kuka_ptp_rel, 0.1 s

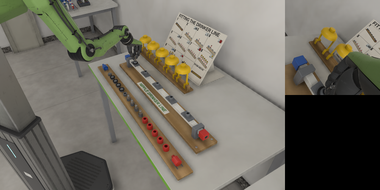R joints 14 8 74 -51 13, 565 -240 122, 0 0 -100, 98 -21 0, 3, tips 15 36 124, 24 53 126, 7 55 125, -10 44 55. Torso joints 937. Base. Camera -457 -821 786, 68 37 -63, 43 -90 -7

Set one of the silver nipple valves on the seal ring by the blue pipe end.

PTP_REL {A1 0.10, A2 -0.01, A3 -0.62, A4 0.53, A5 -0.02}
GRIP(0.0)
